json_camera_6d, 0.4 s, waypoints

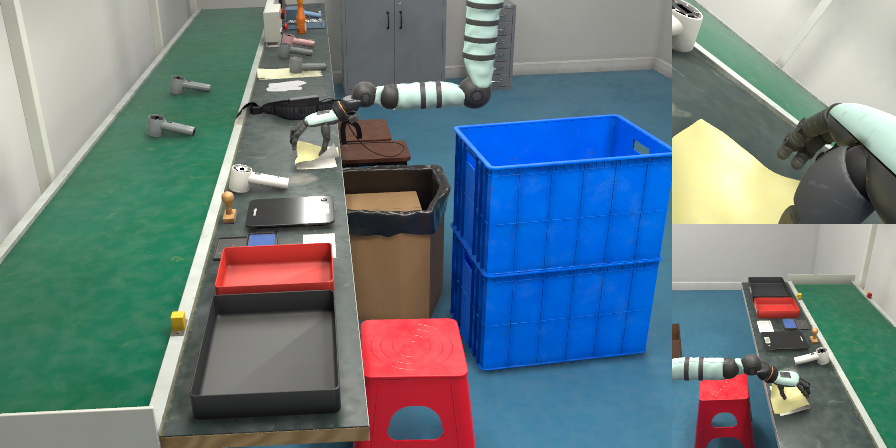R -84 -228 2322, -30 87 39, -95 -26 -16, 69, tips 16 5 125, 24 89 125, 5 89 125, -15 89 122, -37 89 109. Base. Camera 792, -4 -91 -42
{"arm": {"position": [-0.084, -0.228, 2.322], "rotation": [0.034, 0.418, -0.908, -0.953, -0.260, -0.155], "gripper": 0.069, "thumb": [0.016, 0.005, 0.125], "index": [0.024, 0.089, 0.125], "middle": [0.005, 0.089, 0.125], "ring": [-0.015, 0.089, 0.122], "little": [-0.037, 0.089, 0.109]}, "base": [0.000, 0.000, 0.000]}

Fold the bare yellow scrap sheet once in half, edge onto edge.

{"arm": {"position": [-0.085, -0.232, 2.320], "rotation": [0.034, 0.420, -0.907, -0.956, -0.250, -0.151], "gripper": 0.071, "thumb": [0.015, 0.003, 0.124], "index": [0.024, 0.089, 0.125], "middle": [0.005, 0.089, 0.125], "ring": [-0.015, 0.089, 0.122], "little": [-0.037, 0.089, 0.109]}, "base": [0.000, 0.000, 0.000]}
